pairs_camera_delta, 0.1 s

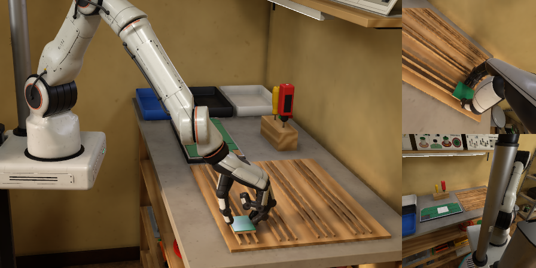R 104 209 1446, -3 94 34, 98 -4 21, 44, tips 21 34 176, 34 99 178, 9 99 178, -14 57 94, -30 55 84. Base. Camera 726, 3 -94 -34

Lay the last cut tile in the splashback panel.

position x=+0 y=+0 z=+0 grip=-7 thumb thumb_x=+0 thumb_y=+5 thumb_z=+0 index index_x=+0 index_y=-5 index_z=+0 middle middle_x=+0 middle_y=-4 middle_z=+0 ring ring_x=+0 ring_y=+0 ring_z=+0 little little_x=+1 little_y=+0 little_z=-1 | base forward=+0 left=+0 turn_left=+0.0
